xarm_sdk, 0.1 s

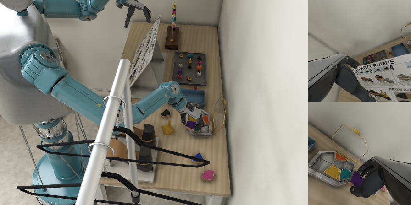R 580 -414 74, 0 0 -100, 73 -69 0, 39, tips 15 20 124, 22 74 125, 5 74 125. L 532 60 344, 0 0 -100, -100 0 0, 96, tips 15 12 123, 21 -106 124, 4 -106 125. Base. Camera 81 -1089 1064, 30 63 -72, 91 -42 0
right.set_servo_cartesian([579.8, -413.7, 74.4, -179.8, 0.1, 46.7])
right.set_gripper_position(344)
right.move_thumb(14.8, 20.1, 124.0)
right.move_index(21.5, 73.9, 125.1)
right.move_middle(4.5, 73.9, 125.4)
left.set_servo_cartesian([532.1, 59.9, 344.5, -179.9, 0.1, -90.0])
left.set_gripper_position(850)
left.move_thumb(15.2, 12.0, 123.1)
left.move_index(21.2, -105.6, 124.2)
left.move_middle(4.1, -106.2, 125.3)
base.move(0.0, 0.0, 0.0)

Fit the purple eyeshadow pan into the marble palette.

right.set_servo_cartesian([618.8, -365.7, 74.4, -179.8, 0.1, 56.2])
right.set_gripper_position(213)
right.move_thumb(15.2, 31.3, 122.0)
right.move_index(21.3, 66.6, 124.0)
right.move_middle(4.5, 69.2, 124.3)
left.set_servo_cartesian([532.4, 59.8, 344.4, -180.0, 0.0, -90.0])
base.move(0.1, -0.1, 0.0)
